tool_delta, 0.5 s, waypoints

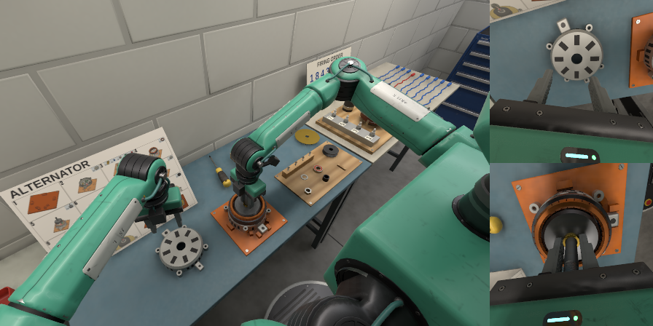R 13 615 434, 0 100 0, 65 0 -76, 25. L -205 551 311, 0 100 -1, 96 0 28, 56. Base. Camera 700, 1 71 70, 100 -1 0

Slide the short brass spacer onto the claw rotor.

R500500500500500500515 L500500500 B500500500
